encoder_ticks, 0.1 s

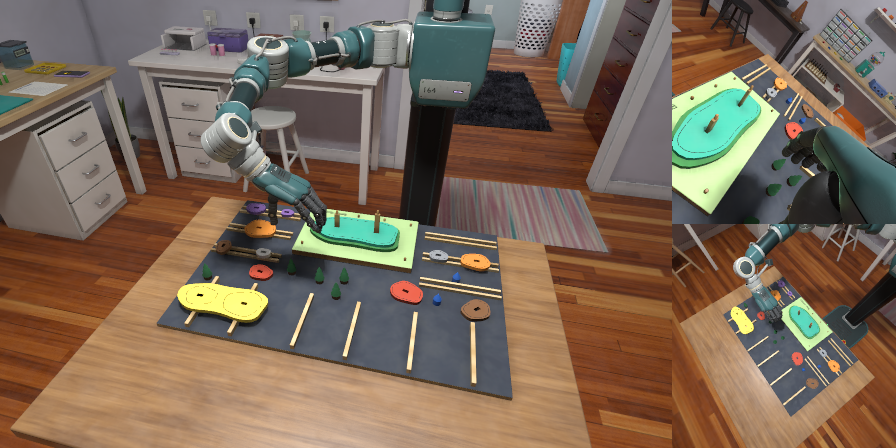R joints 93 48 -104 57 140 -81 -92, 599 -263 138, -1 7 -100, -7 99 7, 84, tips 15 -3 124, 21 96 125, 4 96 125, -12 97 121, -27 96 107. Torso joints 612. Camera 1282 -30 667, -78 -17 -60, -21 98 0
3111,2591,862,2698,3640,1132,997,84,15,-3,124,21,96,125,4,96,125,-12,97,121,-27,96,107,612

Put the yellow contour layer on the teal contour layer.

3127,2615,848,2721,3639,1205,1075,84,15,-2,125,21,96,126,4,96,125,-12,97,121,-27,98,106,608
